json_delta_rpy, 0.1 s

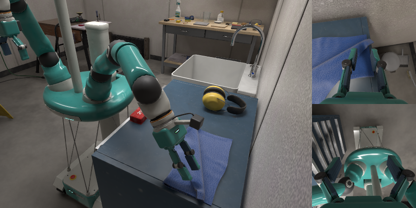R 365 66 228, 0 0 -100, 0 -100 0, 96. L 426 800 77, 12 61 -78, 98 -19 0, 30. Camera 776 876 491, -76 -38 -53, -46 89 2

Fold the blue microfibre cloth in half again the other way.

{"left": {"position": {"x": -9.3, "y": -8.1, "z": 2.0}, "rotation": {"roll": 0.3, "pitch": 0.1, "yaw": 4.0}}}
